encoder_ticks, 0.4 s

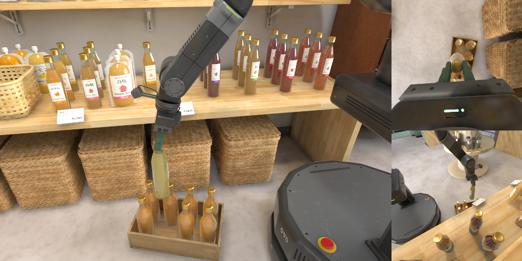R joints -85 76 66 0 23 1, 186 640 459, 3 26 -97, 100 -10 0, 26. Torso joints 255. Camera -460 628 891, 84 -13 -52, -16 -99 0
1085,2911,2798,2043,2310,2055,26,255

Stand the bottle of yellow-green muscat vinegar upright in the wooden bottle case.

1085,3011,2739,2042,2269,2056,0,255
